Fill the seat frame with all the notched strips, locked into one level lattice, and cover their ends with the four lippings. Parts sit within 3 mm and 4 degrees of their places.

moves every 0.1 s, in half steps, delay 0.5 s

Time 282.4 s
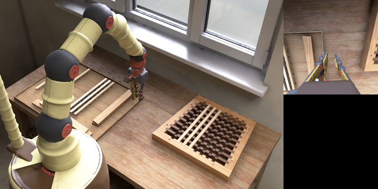C543 R489820591501600499579499439020e455669530

R409496542
R411496538
R410496536
R407496536
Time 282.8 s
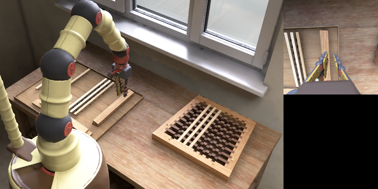C543 R468819599501600499579499439020e444668534

R413496535
R421494533
R431500527
R441512521
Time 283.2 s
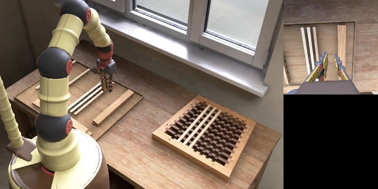C543 R449819608501600499579499439020e434669539

R459528515
R474540508
R487544502
R494538499
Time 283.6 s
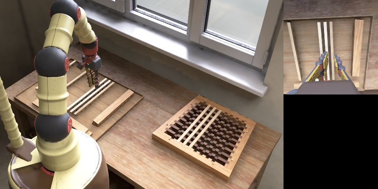C543 R430819616501600499579499439020e424671543

R497528498
R499520497
R499514497
R501508498
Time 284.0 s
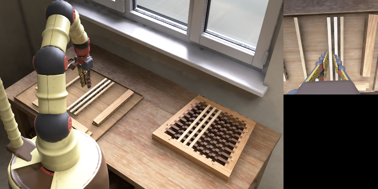C543 R420825620500600499579499439020e419677548

hold
hold
R499496497
hold
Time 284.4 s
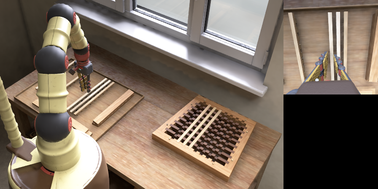C543 R419833620500600499579499439020e419681551

hold
hold
hold
hold
hold
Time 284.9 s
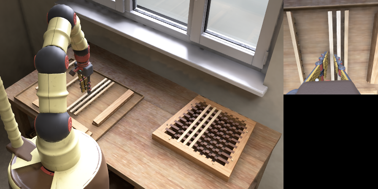C543 R419834620500600499579500439020e419682552

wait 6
R503498495
hold
R502496497
hold
hold
hold
hold
hold
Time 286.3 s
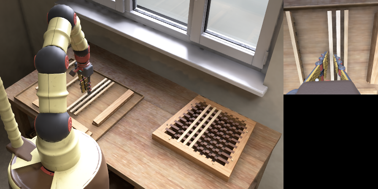C543 R420834620500600499579500439020e419683552

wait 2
R502498497
R502500497
R500502496
R500504496
R500506496
R502506497
R502504497
R501502498
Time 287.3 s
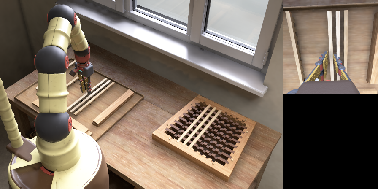C543 R420835620500600499579500439020e419683552

R501500498
R501500498
hold
hold
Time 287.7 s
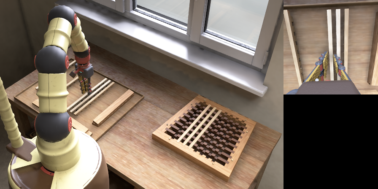C543 R420836620500600499579500439020e419684552

hold
hold
hold
R501496498500500500489
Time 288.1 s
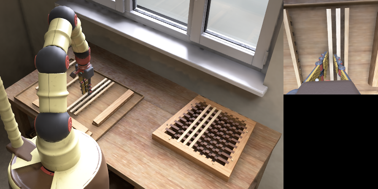C543 R420838620500600499579500439020e419685553

hold
hold
R499496497
hold
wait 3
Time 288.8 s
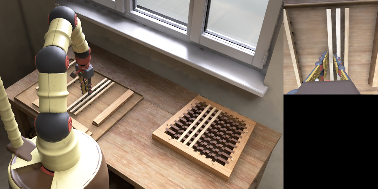C543 R420838620500600499579500439020e419685553

R501496498500500500496
R501496498500500500504
hold
hold
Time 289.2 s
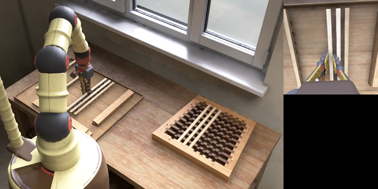C543 R420838620500600499579500439013e419685553

hold
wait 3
R500488496
R499480495
R499466497
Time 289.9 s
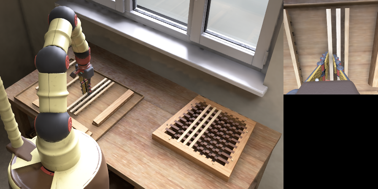C543 R420838620500600499579499439013e419685553

R501458498
R506444497
R516436493
R541444482
R567462472
R590482464500500500500
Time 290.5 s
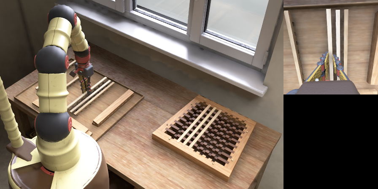C543 R420834620500600499579500439013e419682551

R598492462
R598494459
R593492459
R594490457
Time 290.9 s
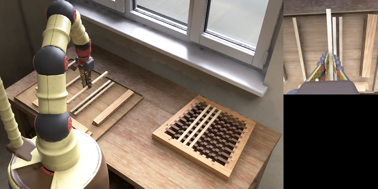C543 R424823618500600499579500439013e421674546

R598492455
R597494457
R595494460
R594494462
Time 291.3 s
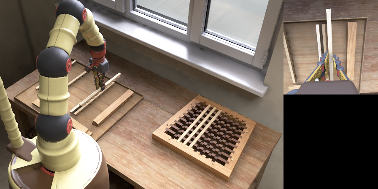C543 R444821611499600500579500439013e432671541

R593496459
R596496458
R599496458
R600492459
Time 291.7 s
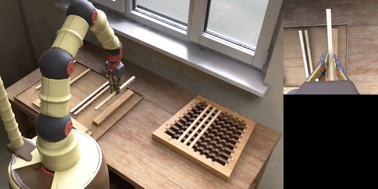C543 R464820602499600500580500439013e442669536

R599492460498500499500
R599492460
R599492458
R600492456
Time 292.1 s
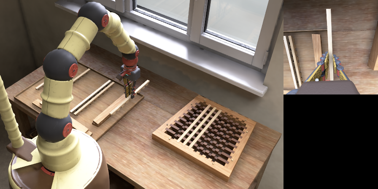C543 R484820594499600499580500439013e453670532

R599494458
R596496458
R595496460
R589496462
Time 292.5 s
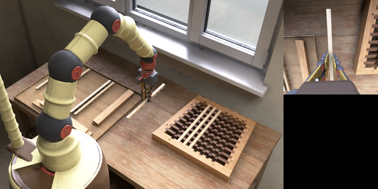C543 R505819585499600499580500439013e464671527

R583496465
R575496470
R569496473
R559498474
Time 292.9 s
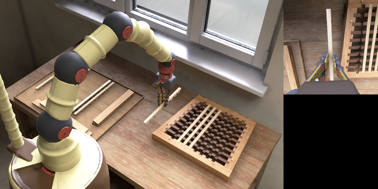C543 R526818577499600499580500439013e475674523

R551502479
R537514484
R523526492
R509528496
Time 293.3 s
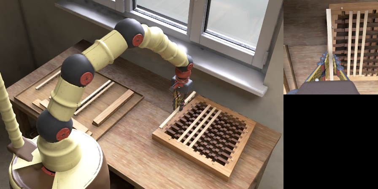C543 R545818569499600499580500439013e484678519

R501524498
R497516498
R494508499
R496502500
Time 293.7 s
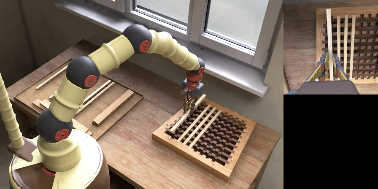C543 R556820565499600499580500439013e490683517

hold
hold
hold
hold
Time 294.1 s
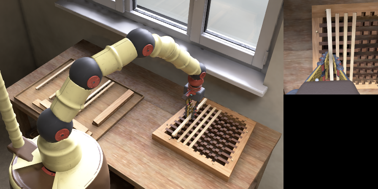C543 R558826564499600499580500439013e493687517

hold
hold
R495496501
hold
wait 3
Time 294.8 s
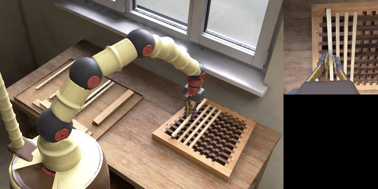C543 R558827564500600499580500439013e493688518

hold
hold
hold
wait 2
R499498497
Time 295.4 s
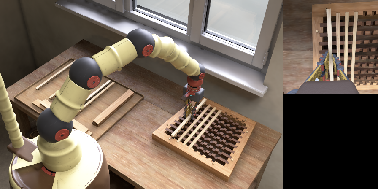C543 R557827565500600499580500439013e493688518

hold
R497498498
R497498498
hold
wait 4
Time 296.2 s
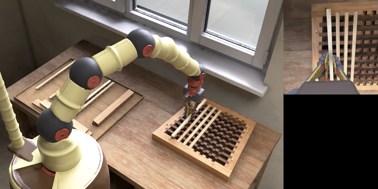C543 R557827564500600499580500439013e493688518

hold
hold
hold
hold
R497496501
hold
R496494502
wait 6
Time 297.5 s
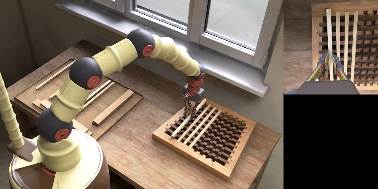C543 R557827565500600499580500439013e493688518

hold
hold
hold
R497498498
hold
hold
R498496499
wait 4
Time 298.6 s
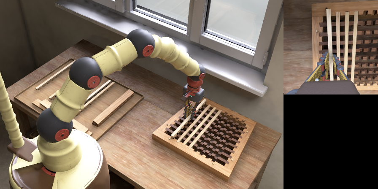C543 R557827565500600499580500439013e493688518

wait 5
R496498500
R496500500
R497502498
R498502499
R498502499
R498502499
R498502499
R497502501
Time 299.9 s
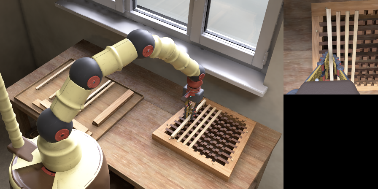C543 R557828565500600499580500439013e493688518

R497502501
R498502499
R497502498
hold
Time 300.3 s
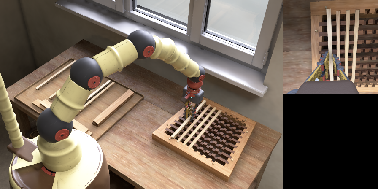C543 R557829564499600499580500439013e493689518

R496498500
hold
hold
hold
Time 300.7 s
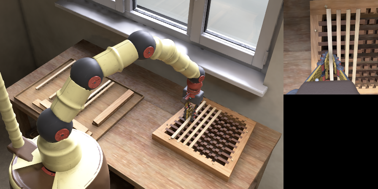C543 R557831564500600499580500439013e494690518

hold
hold
hold
R498496499500500500514
R498496499500500500507
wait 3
R496496500
hold
hold
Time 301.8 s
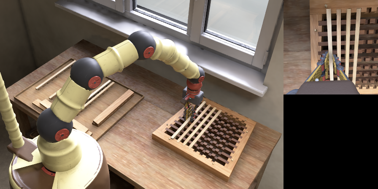C543 R557831564500600499579500439013e494690518

hold
R498496499
hold
hold
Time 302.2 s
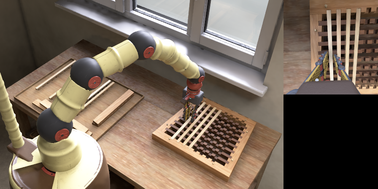C543 R557831564500600499579500439020e494690518

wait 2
R497490501
R497482501
R495468501
R490460501
R478454506
R461456512
R439468522
R422482531
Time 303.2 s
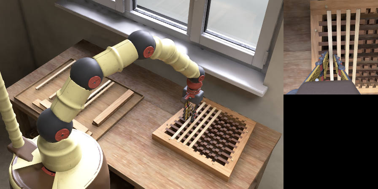C543 R557830565500600499579500439020e493689518

R412490537
R406492538
R401496535
R400496532
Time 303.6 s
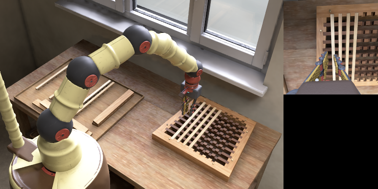C543 R553821566500600499579499439020e489682517

R400496532
R402494533
R399496534
R400494537
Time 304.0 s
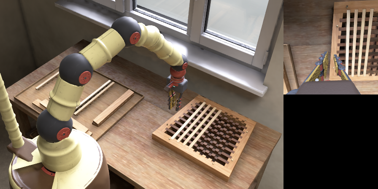C543 R535819573500600499579499439020e479676521

R403494536
R406494534
R408496532
R408496532
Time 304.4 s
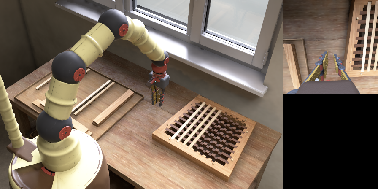C543 R514819581500600499579499439020e468672525

R405498535
R404498537
R404498537502500501500
R405496535
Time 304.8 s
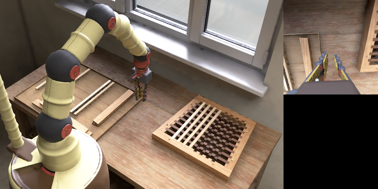C543 R493819589501600498579499439020e457669529

R406494534
R409492537
R410494536
R411496529
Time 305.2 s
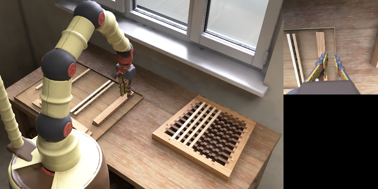C543 R473819597501600498579499439020e446668534

R418496526
R423494525
R433502524
R444514521
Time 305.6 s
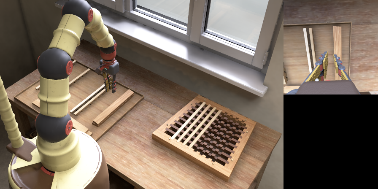C543 R453818605501600499579499439020e436668538

R460530514
R475540507
R490542501
R499536502
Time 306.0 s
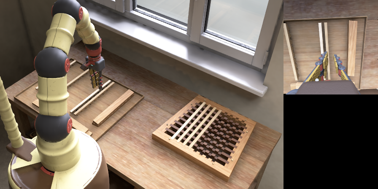C543 R435818612501600499579499439020e426669541

R499532497
R499526495
R499518495
R499510497
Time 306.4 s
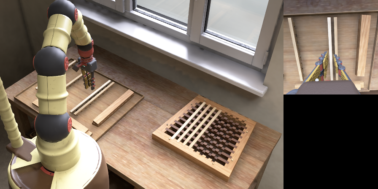C543 R426824616501600498579499439020e422674546

R499504497
hold
hold
hold
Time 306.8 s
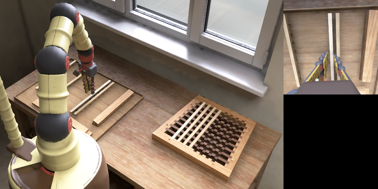C543 R425832616500600499579499439020e422680549

hold
R501496498
hold
R504496498
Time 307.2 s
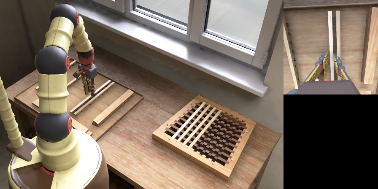C543 R425834616500600499579499439020e422681550

R505496496
hold
hold
hold
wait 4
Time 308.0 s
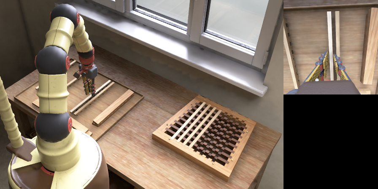C543 R426834615500600499579499439020e422681550

hold
R499498497
R499500497
R501502498
R502504497
R502506497
R499506497
R501504498
R501504498
R501502498
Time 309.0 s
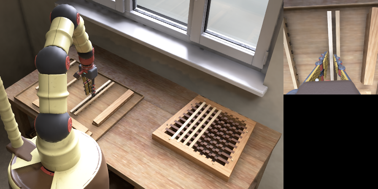C543 R426835616500600499579499439020e422681550

hold
hold
hold
hold
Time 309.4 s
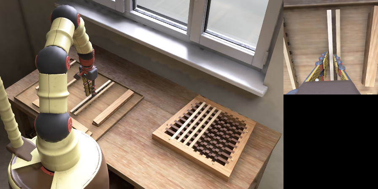C543 R426837616500600499579499439020e422683551

hold
hold
R501498498500500500489
hold
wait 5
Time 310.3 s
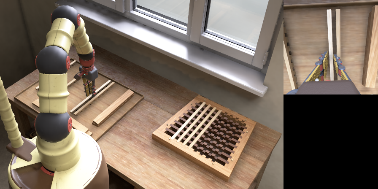C543 R426838616500600499579499439020e422683551

hold
hold
R499496497500500500496
R499496497500500500504
hold
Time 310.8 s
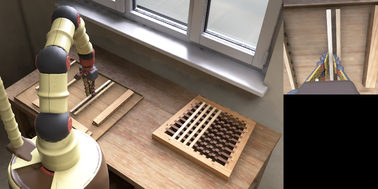C543 R426838616500600499579499439014e422683551

hold
hold
hold
hold
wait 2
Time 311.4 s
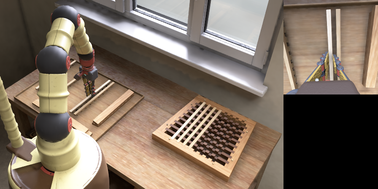C543 R426838616500600499579499439013e422683551

R500488496
R500480496
R499468497
R498458499
R504446498
R511440493
R535448479
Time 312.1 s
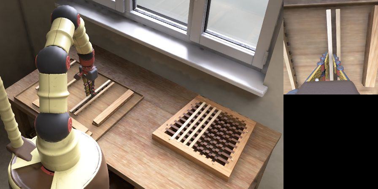C543 R426837616500600499579499439013e422683551

R561460466
R583474460
R593484459
R598492459
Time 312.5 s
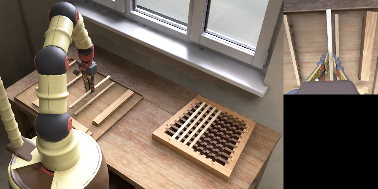C543 R426828616500600499579499439013e422677548

R598494459
R595494460
R590496460
R590496460
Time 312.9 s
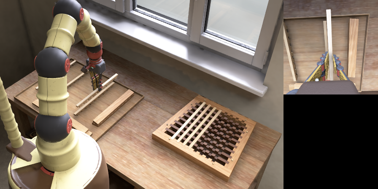C543 R440821609500600499579500439013e428670541

R592496461
R593494459
R593494455
R592494454
